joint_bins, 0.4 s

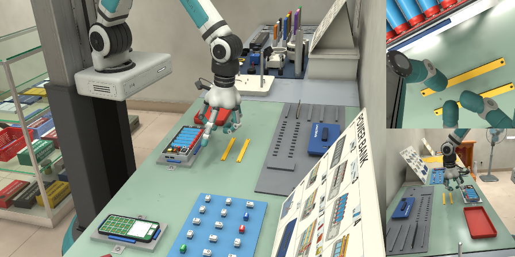R joints 9 26 114 -3 45 -27, 508 -80 824, -10 -2 -99, 93 34 -10, 21, tips 0 -19 133, 111 -36 131, 11 14 132, -11 15 133, -111 -36 131. Torso joints 597. Base. Camera 972 -1015 1343, -46 77 -44, 87 48 -7

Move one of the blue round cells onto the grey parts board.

131 112 138 128 130 103 34 128 128 128 129 128 127 128 129 129 128 128 128 128 128 128 128 128 128 128
